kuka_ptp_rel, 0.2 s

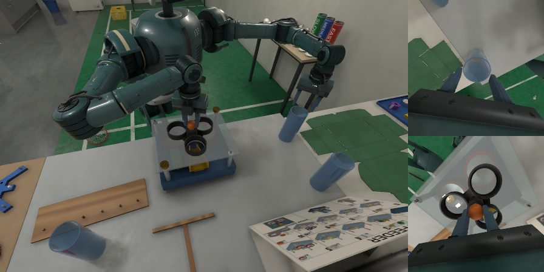R joints 91 44 -79 127 -82 99 134, 341 -139 220, 0 0 -100, 77 64 0, 31. L joints 93 46 -86 79 91 -96 -37, 538 292 207, 0 0 -100, -94 -34 0, 62. Torso joints 355. Base. Camera 730 -407 693, -50 42 -76, 64 77 1

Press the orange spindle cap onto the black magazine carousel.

R: PTP_REL {A1 -0.24, A2 0.02, A3 -0.17, A4 0.28, A5 -0.31, A6 -0.20, A7 0.20}
R: GRIP(21.6)
